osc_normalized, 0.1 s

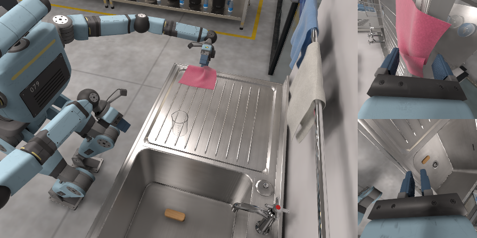R 557 -119 1035, 60 11 -79, 74 -45 50, 17. L 735 506 907, 2 -86 -50, -1 50 -86, 77. Camera 944 -663 1831, -19 62 -76, 96 29 0

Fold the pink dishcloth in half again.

[0.000, 0.000, 0.000, 0.000, 0.000, 0.000, 0.64, -0.003, -0.031, 0.013, 0.000, 0.000, 0.000, -0.63]
